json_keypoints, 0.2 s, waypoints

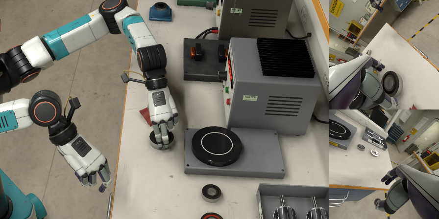R 670 49 122, 1 1 -100, 96 26 1, 50, tips 15 15 122, 24 80 123, 6 80 123, -9 31 78, -18 32 70. L 601 345 40, 11 15 -98, -82 58 0, 86, tips 15 3 122, 23 -97 121, 6 -98 123, -9 -32 79, -18 -32 71. Camera 1336 -419 1075, -51 54 -67, 69 72 5
{"right": {"points": [669.3, 46.8, 241.7, 636.4, 39.4, 121.4, 703.6, 57.6, 122.1], "thumb": [15.0, 15.4, 121.7], "index": [23.9, 79.8, 123.1], "middle": [6.4, 80.3, 122.6], "ring": [-8.9, 31.3, 78.5], "little": [-18.3, 32.0, 70.2]}, "left": {"points": [588.5, 327.5, 158.2, 558.3, 376.1, 40.2, 644.7, 314.7, 40.4], "thumb": [15.4, 3.0, 122.4], "index": [23.4, -97.5, 121.0], "middle": [6.3, -98.3, 122.9], "ring": [-8.9, -31.5, 78.6], "little": [-18.5, -32.3, 70.5]}}

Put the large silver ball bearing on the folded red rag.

{"right": {"points": [669.1, 47.0, 241.3, 636.1, 39.6, 121.0, 703.5, 57.9, 121.6], "thumb": [15.0, 15.7, 121.7], "index": [23.9, 79.4, 123.1], "middle": [6.3, 79.8, 122.6], "ring": [-9.2, 31.4, 77.6], "little": [-18.1, 32.2, 71.0]}, "left": {"points": [589.3, 329.1, 151.6, 558.8, 377.4, 33.6, 645.2, 316.5, 33.7], "thumb": [15.6, 2.9, 122.3], "index": [23.4, -97.6, 120.8], "middle": [6.2, -98.5, 122.9], "ring": [-9.0, -31.4, 78.1], "little": [-18.2, -32.6, 71.2]}}
